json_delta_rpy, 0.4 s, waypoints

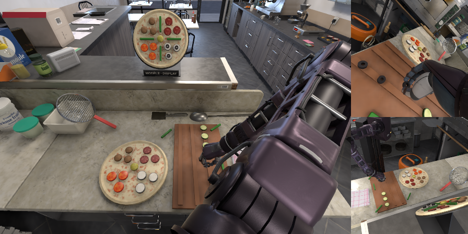R 205 -379 64, 0 0 -100, 76 65 0, 11, tips 12 26 104, 20 50 105, 5 51 105, -8 34 50, -18 34 45. Base. Head -48 44. Camera 104 -64 630, 48 -53 -70, -75 -67 0

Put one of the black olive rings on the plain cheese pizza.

{"arm": {"position": {"x": 10.5, "y": 15.8, "z": 1.5}, "rotation": {"roll": 0.1, "pitch": 0.0, "yaw": 0.0}, "grip": 0.00, "thumb": {"thumb_x": 2.0, "thumb_y": 10.0, "thumb_z": -3.0}, "index": {"index_x": -1.2, "index_y": -6.1, "index_z": -2.0}, "middle": {"middle_x": -0.1, "middle_y": -5.7, "middle_z": -2.1}, "ring": {"ring_x": 0.0, "ring_y": 1.0, "ring_z": -3.1}, "little": {"little_x": -0.1, "little_y": 0.9, "little_z": -2.0}}}
